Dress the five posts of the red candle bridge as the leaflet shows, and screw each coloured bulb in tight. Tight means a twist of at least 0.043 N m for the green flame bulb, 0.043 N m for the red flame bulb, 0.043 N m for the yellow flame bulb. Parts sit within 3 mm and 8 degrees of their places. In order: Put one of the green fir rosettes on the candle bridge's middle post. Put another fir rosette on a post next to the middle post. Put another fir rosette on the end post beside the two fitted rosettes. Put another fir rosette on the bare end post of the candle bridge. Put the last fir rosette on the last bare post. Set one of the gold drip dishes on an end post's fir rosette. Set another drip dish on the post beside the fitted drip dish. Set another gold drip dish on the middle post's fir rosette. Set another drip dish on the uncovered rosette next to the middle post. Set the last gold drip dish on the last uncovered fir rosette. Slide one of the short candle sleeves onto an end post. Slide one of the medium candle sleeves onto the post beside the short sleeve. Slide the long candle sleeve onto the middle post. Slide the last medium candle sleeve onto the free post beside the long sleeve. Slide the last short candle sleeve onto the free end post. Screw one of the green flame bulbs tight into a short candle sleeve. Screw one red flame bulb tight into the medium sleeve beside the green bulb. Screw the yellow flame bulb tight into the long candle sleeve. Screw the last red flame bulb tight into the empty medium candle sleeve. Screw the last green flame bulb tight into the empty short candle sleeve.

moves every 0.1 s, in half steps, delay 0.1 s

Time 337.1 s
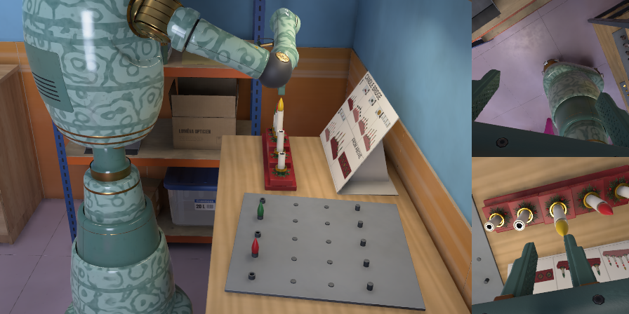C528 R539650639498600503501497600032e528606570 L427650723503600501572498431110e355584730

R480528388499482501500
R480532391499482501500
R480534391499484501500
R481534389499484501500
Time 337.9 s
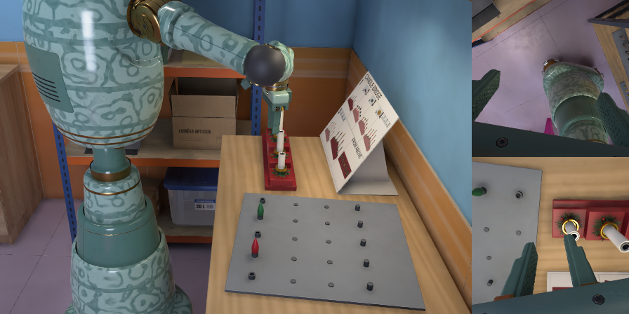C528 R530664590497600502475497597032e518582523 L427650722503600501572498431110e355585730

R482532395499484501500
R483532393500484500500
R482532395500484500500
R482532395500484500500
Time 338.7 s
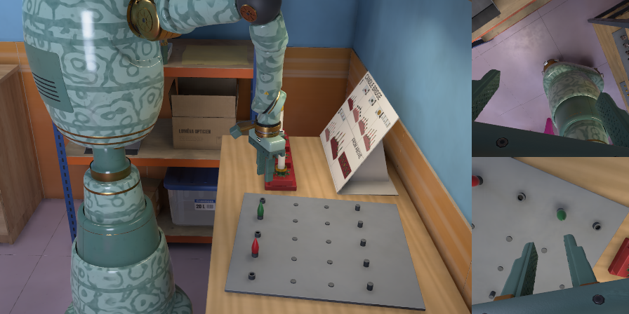C528 R522677547496600501453497588032e514554521 L427650722503600501572498431110e355585730

R483534396500484500500
R483536399499484499500
R485538403499486499500
R486542417500488500500
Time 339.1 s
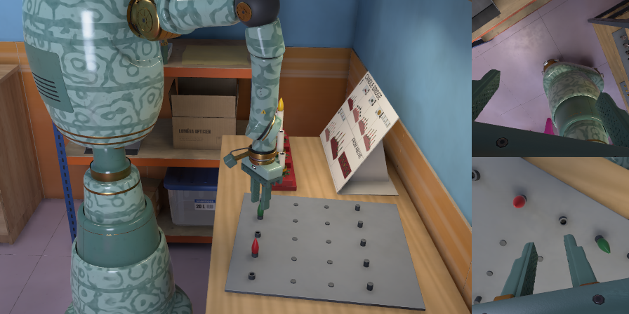C528 R518686523497600501443498582032e513557519 L427650722503600501572498431110e355585730

R489544437499490501500
R494538462
R498530482499496499500
R500516494
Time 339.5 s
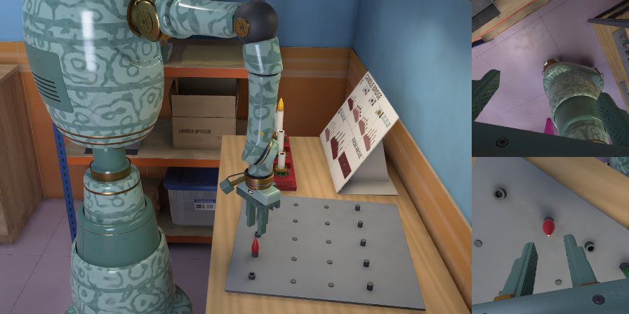C528 R516695514496600500438497579032e512565516 L427650722503600501572498431110e355585730

R501504499
hold
hold
R500516500
R500536500
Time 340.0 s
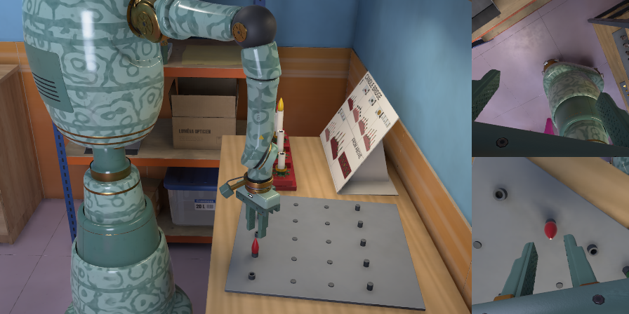C528 R517695513497600500438498578032e512567516 L427650723503600501572499431110e355584730

R499550499
R499550499
R499540501500502500500
R499528501
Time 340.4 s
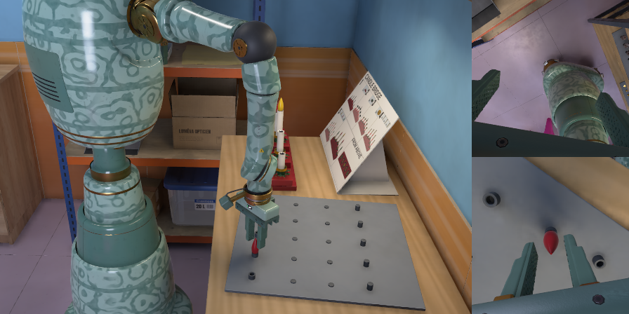C528 R516704513496600500438497578032e513575516 L427650722503600501572499431110e355585730

R500514500
hold
hold
hold
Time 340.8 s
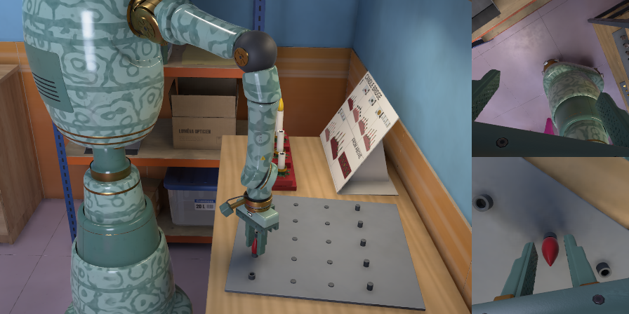C528 R516708513496600500439497579032e513579516 L427650722503600501572499431110e355585730

R500498500500500500482
hold
hold
hold
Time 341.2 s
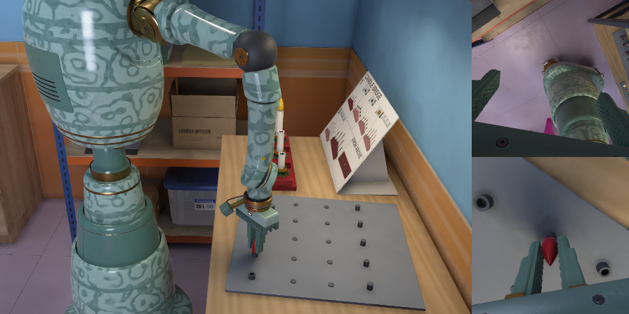C528 R516708513496600500439497579018e513579516 L427650722503600501572499431110e355585730

hold
R499500499500500500494
hold
R500500500
hold
R500488500
R499468499
R500444508500492500500
R504422525500478500500
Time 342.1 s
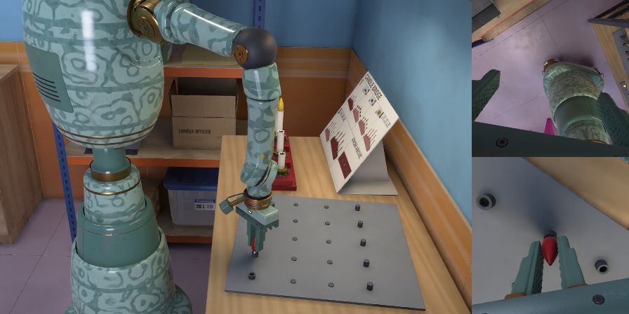C528 R516704513496600500438498579018e513572515 L427650722503600501572499431110e355585730

R508422548500458500500
R512438567501436501500
R516456581500422503500e522460536
R516468587500418503500e523474537
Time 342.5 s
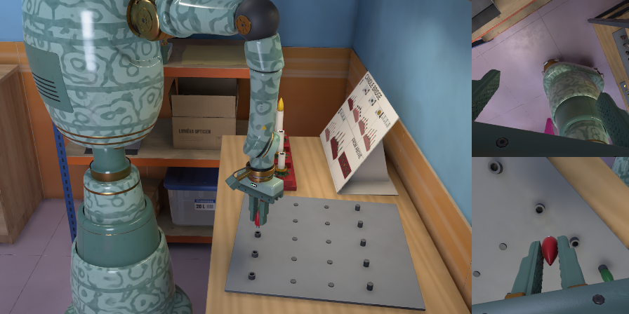C528 R519689524496600498414498551018e516559521 L426650722503600501572499431110e355585730

R518474588500420500500e526480542
R516476587501420499500e528482547
R516478590503418500500e528484549
R516478590501418501500
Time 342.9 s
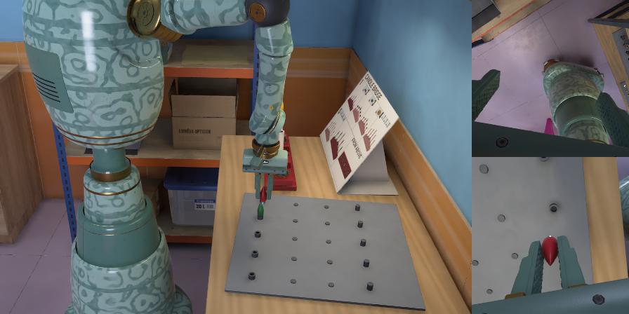C528 R523684542498600496400497494018e522555531 L427650722503600501572499431110e355585730

R518478588500420500500
R519476587500420500500
R518476588501420501500
R518476588503420500500
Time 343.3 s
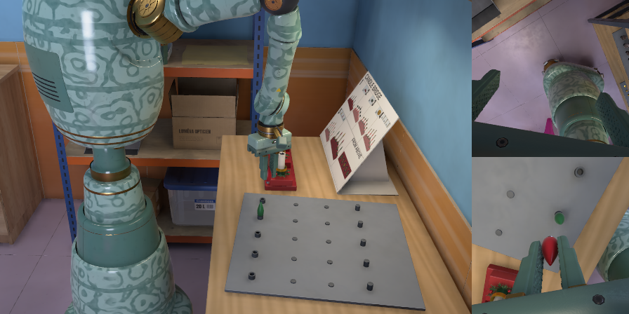C528 R527680558500600495417497445018e527552543 L427650722503600501572499431110e355584730

R518478588503420500500
R516478587500420500500
R514480577500430500500
R509484556500448500500
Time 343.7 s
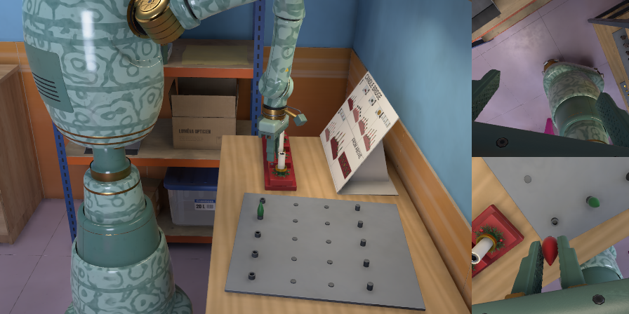C528 R531675579502600496469497405018e529545576 L427650722503600501572499431110e355584730

R508488539501462501500e491490540
R509488532503466500500e494492513
R510488533501464499500e497492500
R511484550500450500500e501496484
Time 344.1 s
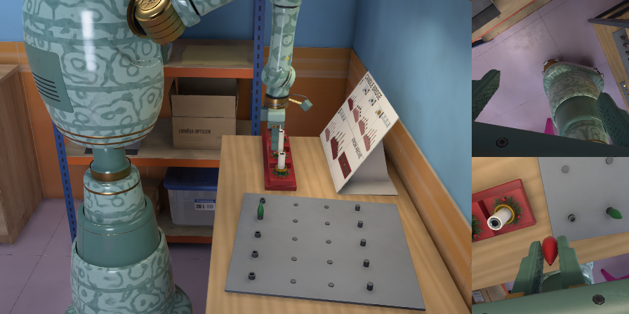C528 R533672588503600498498498400018e528543581 L427650722503600501572499431110e355585730

R514480569500434500500e510508447
R513478581501424501500e517528427
R516478584501422501500e519544437
R517480583500420500500e516542474
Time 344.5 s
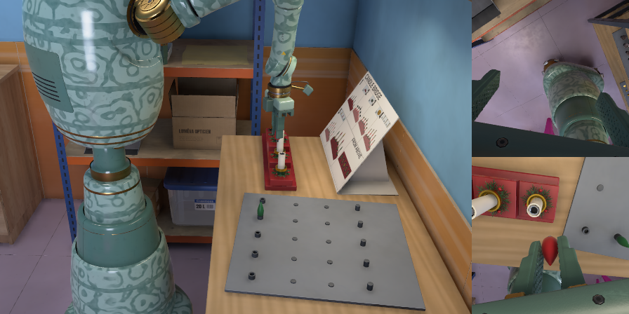C528 R537668604504600499545497411018e531548570 L427650722503600501572498431110e355585730

R519484584501420499500
R517492577501428499500
R512504564501440499500
R508514545503458500500
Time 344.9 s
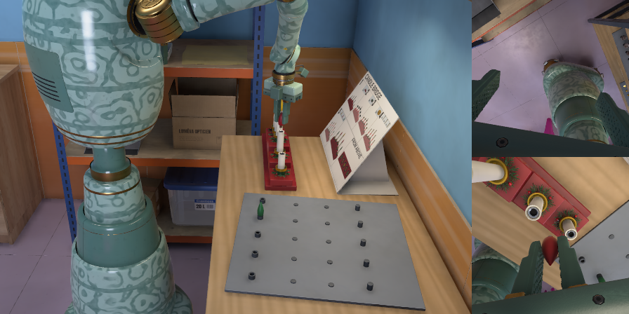C528 R540666621504600501585497447018e533554575 L427650723503600501572498431110e355584730

R504520525501476501500
R500516508500490500500
R500508503501496499500
hold
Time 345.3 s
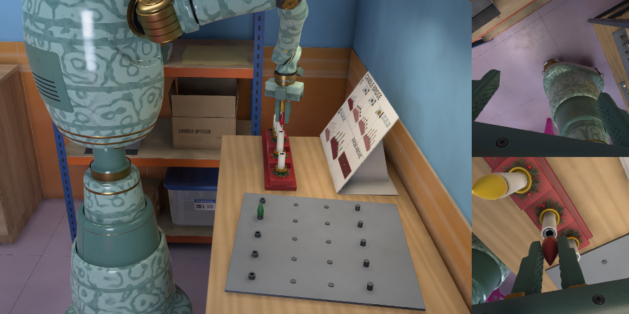C528 R541669626503600502592498462018e533558578 L427650722503600501572499431110e355584730

R499498499500500500500
hold
hold
R499504499
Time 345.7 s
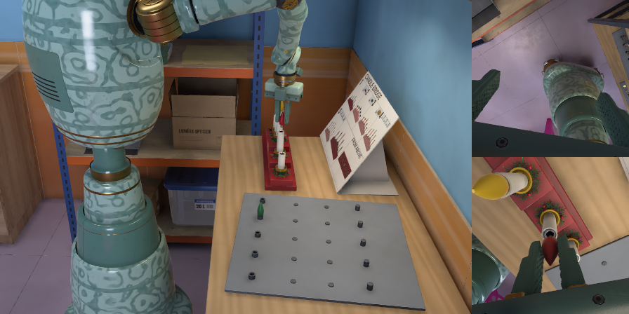C528 R541669626504600502593497462018e533557578 L427650722503600501572499431110e355584730

R499510499
R499516499e498504520
R500522500e496502531
R500518500e497504524
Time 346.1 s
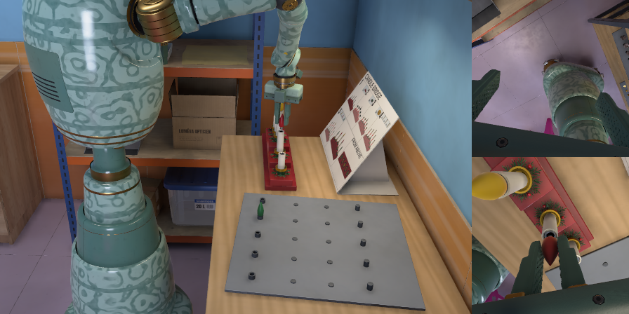C528 R541672626503600502593498462018e533558582 L427650722503600501572499431110e355585730

hold
hold
hold
R501500499500546500500e499498504
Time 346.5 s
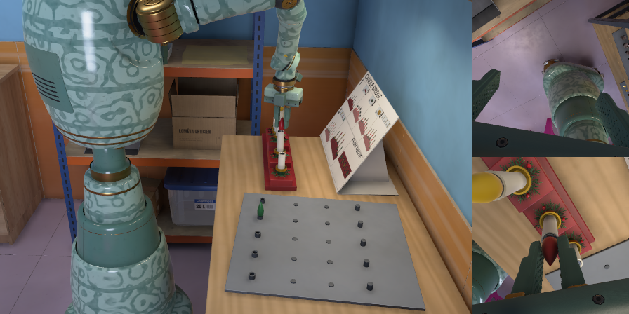C528 R541673626503600502593498462018e533558583 L427650722503600501572499431110e355585730

R500500500500592500500e499498504
R500500500500612500500e500502503
R501500499500614500500e500502503
R501500499500614500500e499498504
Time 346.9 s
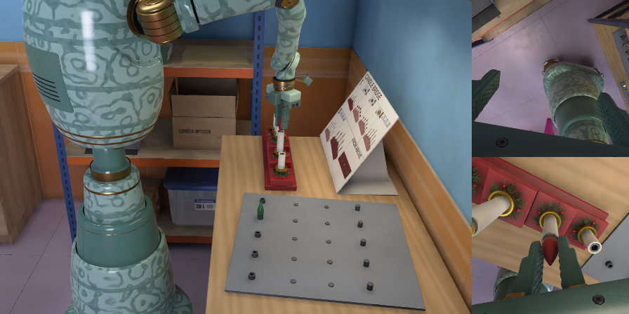C528 R541673625504600499543498410018e533558583 L427650722503600501572499431110e355584730

R501500499500614500500e500500500
R501500499500614500500e500500500
R501500499500614500500e500500500
R501500499500614500500e500500500
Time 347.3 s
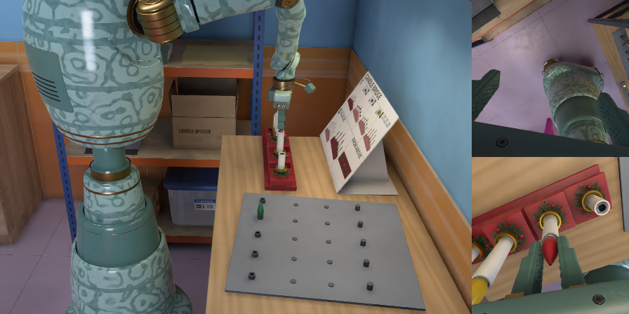C528 R541674625502600497462498408018e532558584 L426650723503600501572498431110e355584730

R501500499500614500500e500500500
R500500497500614500500e500500500
R500500497500614500500e500500500
R500500497500614500500e500500500
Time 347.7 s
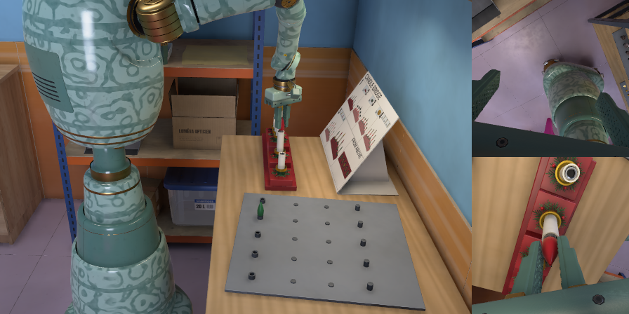C528 R540674625499600497406497467018e532558584 L427650723503600501572498431110e355585730

R500500497500614500500e500500500
R500500497500614500500e500500500
R500500497500614500500e500500500
R500500497500614500500e500498500
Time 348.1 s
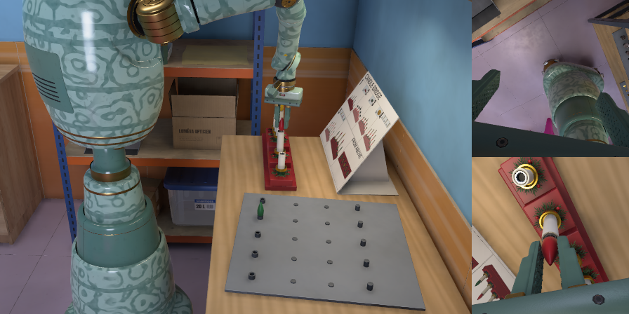C528 R540674626496600499412497548018e532558584 L427650723503600501572498431110e355585730

R500500497500612500500e501504499
R499500499500612500500e500500500
R499500499500614500500e501502496
R499500499500614500500e501504499
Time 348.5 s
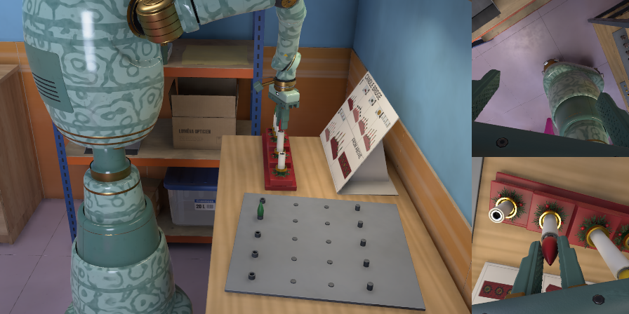C528 R540674626497600502477498597018e532558584 L427650723503600501572499431110e355584730

R499500499500614500500e500500500
R499500499500614500500e500500500
R499500499500610500500e501502496
R499500499500588500500
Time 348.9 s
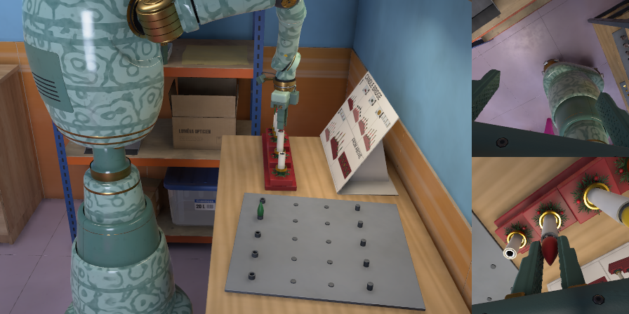C528 R541674626499600504555497583018e533558583 L427650723503600501572499431110e355584730

R499500499501554501515
R499500499500486500509
R499498501500422500500e503506494
R500500500500390500500e500500500
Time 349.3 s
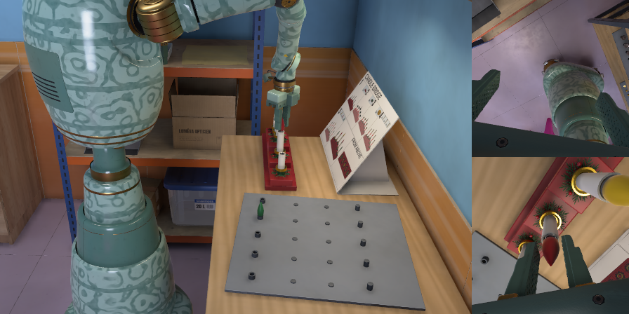C528 R540674626499600504552497585027e533558583 L427650723503600501572499431110e355584730

R499500499500386500500e500500500
R499500499500386500500e500500500
R500498500500386500500e500500500
R500498500500386500500e500500500
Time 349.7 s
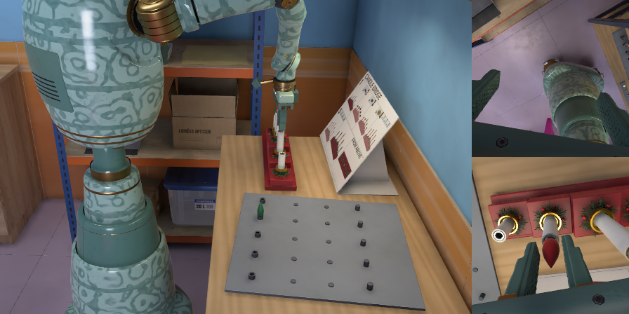C528 R540674626496600502472497596027e533558584 L427650723503600501572498431110e355584730

R500500500500388500500e499500504
R500500500500386500500e499500504
R500498500500386500500e500500500
R499498499500386500500e500500500
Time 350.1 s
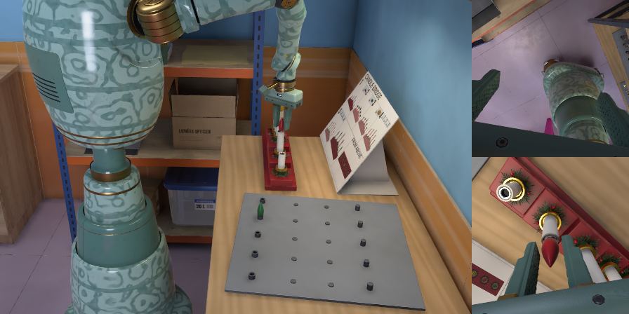C528 R540674625496600499410497544027e532558584 L427650723503600501572499431110e355585730

R499500499500386500500e499498504
R500500500500388500500e499498504
R500498500500388500500e499498504
R499500499500386500500e500500500
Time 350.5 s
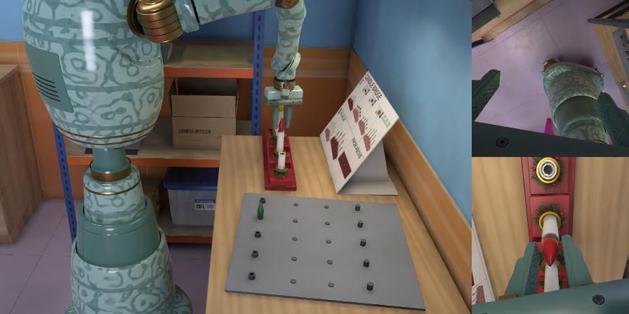C528 R540674625498600496407497462027e532558584 L427650723503600501572499431110e355585730

R500500500500386500500e500498497
R501498499500386500500e500500500
R501498499500388500500e500500500
R500498500501386499500e500500500
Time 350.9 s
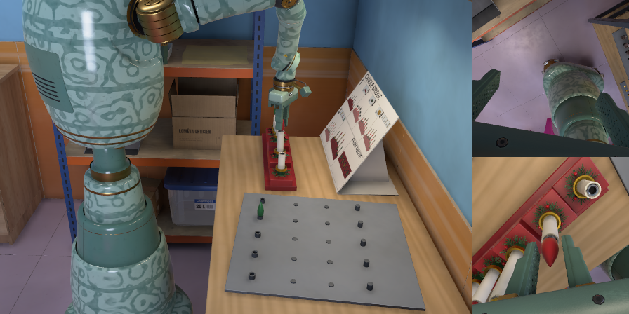C528 R541674625501600496466497406027e532558584 L427650723503600501572499431110e355585730

R499500499501386499500e500500500
R499500499500386500500e500500500
R500500500500388500500e501504499
R500500500500386500500e501502496
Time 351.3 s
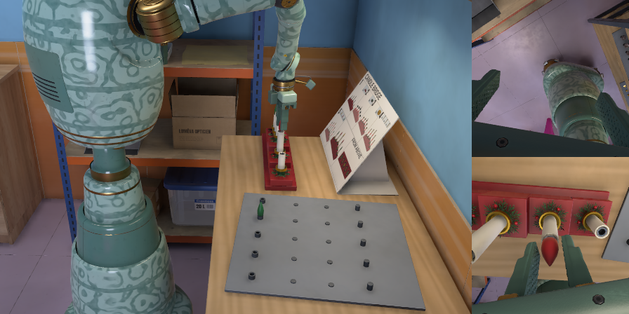C528 R541674625504600499547497412027e532558584 L427650723503600501572499431110e355585730

R500498500500390500500e500500500
R499498499500408500500e500500500
R499498499500432500500e500500500
R499500499500462500500
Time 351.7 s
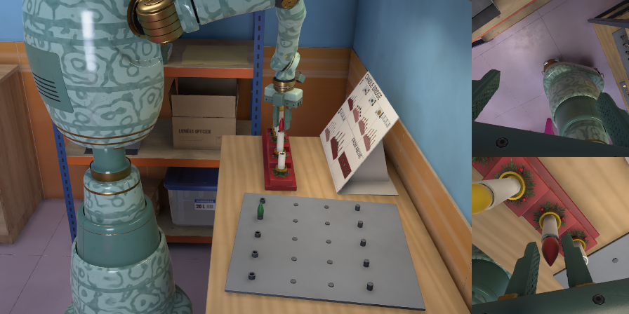C528 R541674626504600501592497460027e532558584 L427650723503600501572499431110e355585730

R500500500
hold
R500500500500502500487
hold
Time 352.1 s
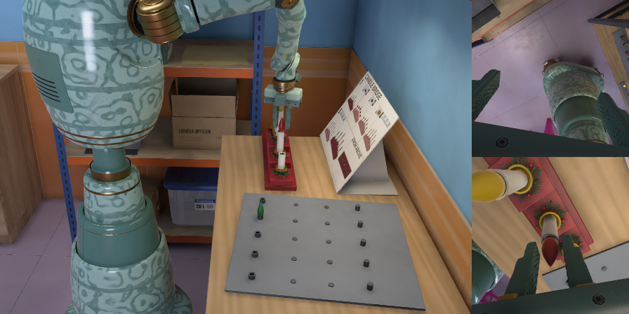C528 R541674626504600502594497465018e533558584 L427650723503600501572499431110e355585730

hold
hold
R499498499500500500494
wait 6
R499498499500546500500e500500500
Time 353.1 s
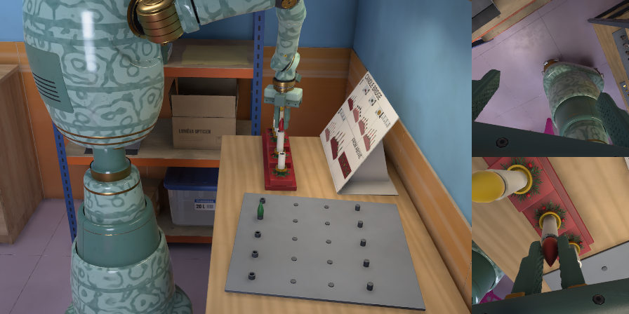C528 R541674626504600502594497465018e533558584 L427650723503600501572499431110e355585730

R499498499500592500500e500500500
R499498499500612500500e500498500
R499498499500612500500e500500500
R499498499500614500500e500500500
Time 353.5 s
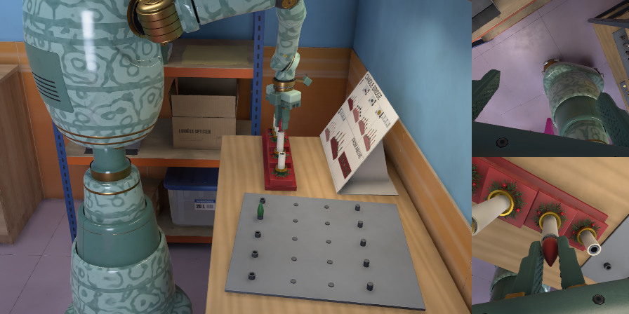C528 R541674625504600499546497411018e533558584 L427650723503600501572498431110e355584730

R499498499500614500500e500500500
R499498499500614500500e499498504
R499498499500614500500e499498504
R499498499500614500500e500500500
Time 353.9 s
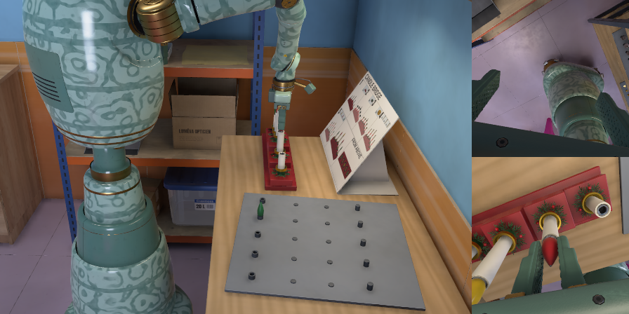C528 R541674625502600497474497403018e532558584 L427650723503600501572499431110e355585730

R499498499500614500500e500500500
R499498499500612500500e500500500
R499498499500614500500e500500500
R499498499500612500500e500500500
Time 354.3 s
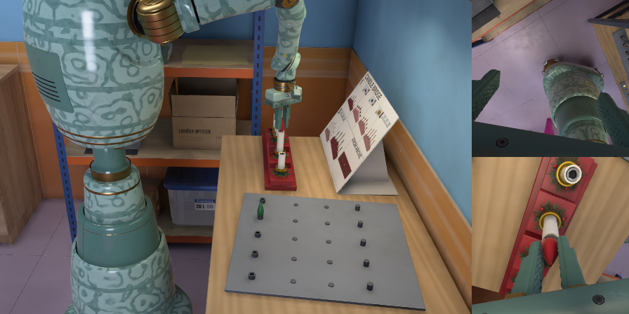C528 R540674625499600496411497454018e532558584 L427650723503600501572499431110e355585730

R499498499500614500500e500498500
R499498499500614500500e500498500
R499498499500614500500e500500500
R499498499500614500500e500500500
